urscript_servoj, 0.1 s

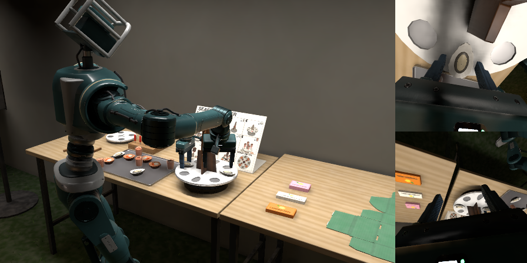R joints 105 82 -111 115 -80 68 -36, 401 -330 1012, 13 29 -95, -91 42 0, 82. L joints 47 22 -65 87 51 -93 3, 457 96 833, 0 0 -100, -78 -62 0, 61. Torso joints 460. Base. Camera -181 -1388 1543, 40 86 -32, 90 -43 0
servoj([1.8262, 1.4298, -1.9337, 2.0036, -1.3986, 1.1883, -0.6205]) # right
rq_move(65) # right
servoj([0.8219, 0.3915, -1.1292, 1.5143, 0.8869, -1.6168, 0.0498]) # left
rq_move(113) # left
set_torso([0.460])
set_base([0.000, 0.000, 0.0000])

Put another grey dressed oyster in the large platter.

servoj([0.8297, 0.3981, -1.1218, 1.5333, 0.8961, -1.6353, 0.0556]) # left
set_base([0.000, 0.000, -0.0002])
